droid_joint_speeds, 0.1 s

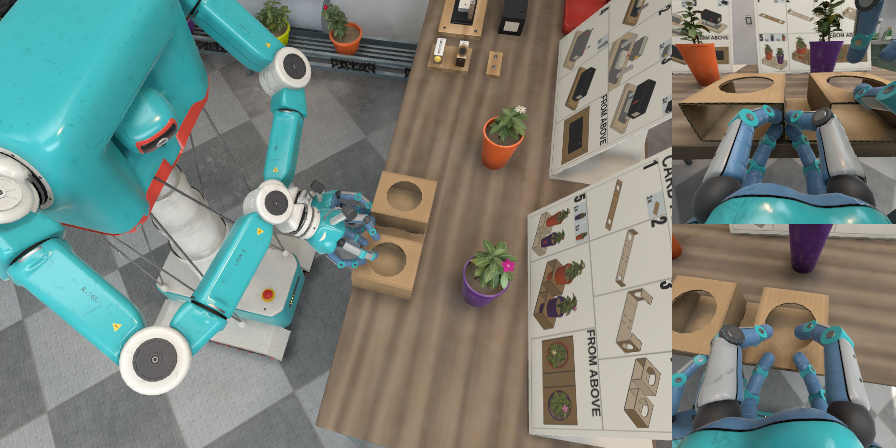R joints 59 37 -67 111 18 -78 -148, 542 -101 77, 76 10 -64, -35 -76 -54, 36, tips 0 -25 123, 24 0 123, 0 25 123, -25 0 123. L joints 48 8 -83 79 -44 -84 -122, 527 -9 25, 100 -1 0, 0 -72 70, 8, tips 0 10 121, 11 0 122, 0 -11 122, -11 0 121. Torso joints 430. Base. Camera 647 -459 883, -19 43 -88, 96 26 -8

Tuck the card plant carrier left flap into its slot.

[0.00, 0.00, 0.00, 0.00, 0.00, 0.00, 0.00, 0.67, 0.000, 0.000, 0.000, 0.000, 0.000, 0.000, 0.000, 0.000, 0.000, 0.000, 0.000, 0.000, -0.04, 0.00, -0.03, 0.11, -0.03, -0.09, -0.05, 0.93, 0.000, 0.000, 0.000, 0.000, 0.000, 0.000, 0.000, 0.000, 0.000, 0.000, 0.000, 0.000, 0.000, 0.000, 0.000, 0.00]
